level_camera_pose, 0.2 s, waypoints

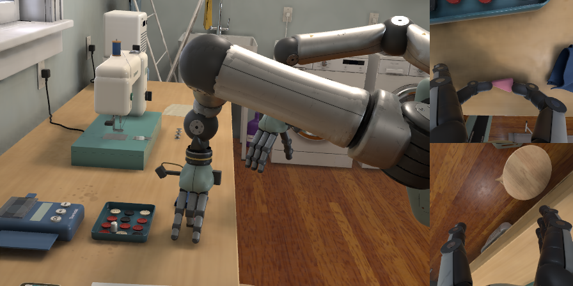R 192 482 1386, 0 100 0, -72 0 -69, 126, tips 0 -75 145, 23 74 147, 0 74 147, -23 74 147. L -11 550 1102, -1 100 -7, 18 7 98, 30, tips 0 26 129, 23 -94 137, 0 -22 130, -23 -91 138. Camera 556, 2 30 95, 100 -7 0
R548620597500600500428500431126t500500500i500500500m500500500r500500500 L497637525499600493518507598030t500500500i500500500m500500500r500500500

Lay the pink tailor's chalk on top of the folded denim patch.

L497637525499600493518507598016t500497499i500499499m500503499r500502501
